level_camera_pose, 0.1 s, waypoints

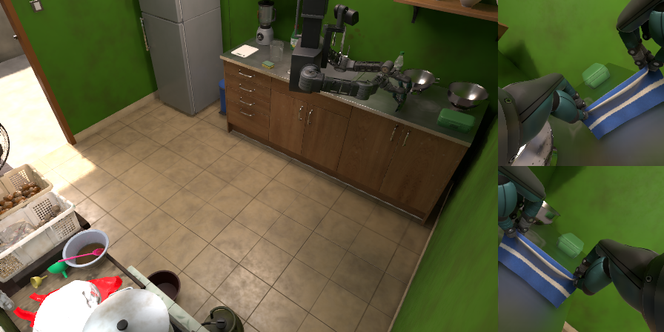R 1034 1245 1953, 37 90 -22, 81 -43 -39, 0, tips 17 34 123, 23 46 124, 6 43 123, -10 42 56. L 1117 1245 2087, 38 90 -21, -72 43 55, 0, tips 15 -38 125, 22 -50 126, 6 -49 126, -12 -47 122. Base. Camera 1575, 0 69 73, 100 0 0
R759811738537590478581457461000t500500500i500500500m500500500r500500500 L779811772538590479428543555000t500500500i500500500m500500500r500500500 B500500500

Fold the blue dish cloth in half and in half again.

Rt502526489i495487493m499490493 L779811772538590479428543555001t504466483i496519490m499512493
